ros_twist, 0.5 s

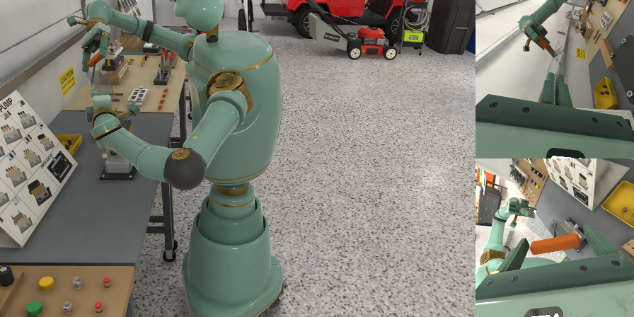R 460 -139 1175, 11 78 -62, 58 -56 -59, 101. L 444 59 1119, 15 -98 11, 2 -11 -99, 5. Base. Camera 342 1269 1567, -24 -84 -49, -97 25 4

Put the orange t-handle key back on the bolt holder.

right_twist: {linear: {x: 0.002, y: 0.015, z: -0.011}, angular: {x: 0.00, y: 0.00, z: 0.00}}
right_gripper: {position: 0.101}
left_twist: {linear: {x: 0.000, y: 0.000, z: 0.000}, angular: {x: 0.00, y: 0.00, z: 0.00}}
left_gripper: {position: 0.000}
cmd_vel: {linear: {x: 0.000, y: 0.000}, angular: {z: 0.000}}
